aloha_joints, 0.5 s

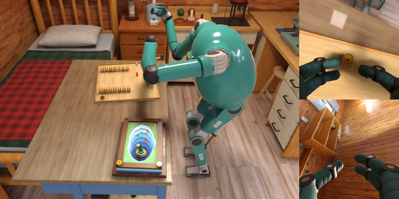R joints 45 24 67 114 -56 83 96, 381 -382 1189, 40 73 56, -88 12 47, 20, tips 0 -20 145, 12 18 147, -12 18 147. L joints 100 39 -64 112 -94 99 -157, 403 16 892, 0 1 -100, -34 94 1, 29, tips 0 24 130, 12 -22 130, -12 -22 131. Torso joints 415. Base. Camera 375 1360 1765, 2 -78 -62, -100 -3 0
[1.738, 0.686, -1.110, 1.957, -1.632, 1.725, -2.739, 0.23, 0.000, 0.024, 0.130, 0.012, -0.022, 0.130, -0.012, -0.022, 0.131, 0.778, 0.412, 1.162, 1.997, -0.981, 1.455, 1.679, 0.16, 0.000, -0.020, 0.145, 0.012, 0.018, 0.147, -0.012, 0.018, 0.147, 0.415, 0.000, 0.000, 0.000]

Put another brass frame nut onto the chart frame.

[1.682, 0.675, -1.149, 1.941, -1.696, 1.676, -2.761, 0.23, 0.000, 0.024, 0.129, 0.012, -0.022, 0.130, -0.012, -0.023, 0.131, 0.778, 0.413, 1.162, 1.997, -0.981, 1.455, 1.679, 0.16, 0.000, -0.020, 0.145, 0.012, 0.018, 0.147, -0.012, 0.018, 0.147, 0.415, 0.000, 0.000, 0.000]
